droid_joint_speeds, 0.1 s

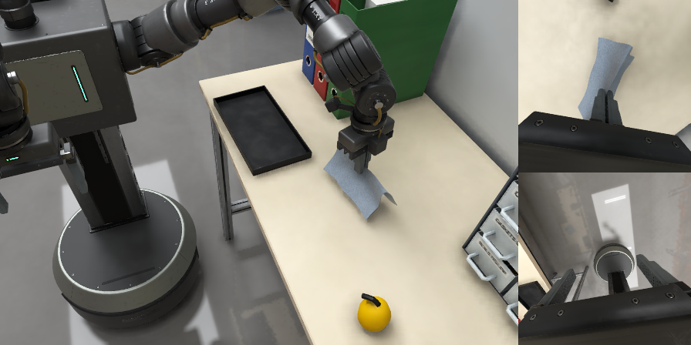R joints 149 -12 -135 78 -38 68 -172, 505 13 250, 0 0 -100, 0 -100 0, 110. L joints -38 133 15 77 -65 34 119, 504 617 91, 3 8 -100, -24 97 7, 2. Torso joints 590. Camera 1011 196 769, -62 22 -75, 34 94 0

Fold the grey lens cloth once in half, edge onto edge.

[0.01, 0.02, 0.01, 0.03, 0.00, -0.01, 0.00, 0.00, 0.23, -0.01, -0.07, 0.42, 0.11, -0.58, -0.14, 1.00, 0.000]
